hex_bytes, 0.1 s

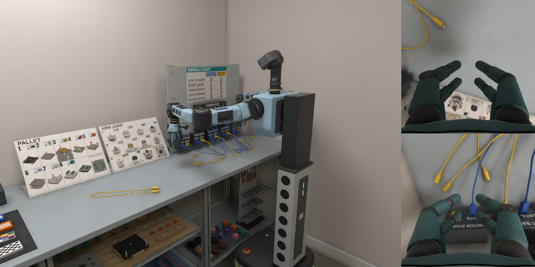R 327 493 2175, 2 100 -2, -77 1 -64, 25, tips 19 -20 131, 19 21 131, -19 20 131, -19 -20 131. L -163 466 1541, -1 100 0, -39 0 -92, 24, tips 18 20 131, 19 -20 131, -19 -20 131, -19 20 131. Base. Camera 626, -1 25 97, 100 2 0

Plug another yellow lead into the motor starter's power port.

800800800800800800A6F7FF78382680087E82480088082680078D826800800800800800800C75800800800800800800800800800800800800800800800
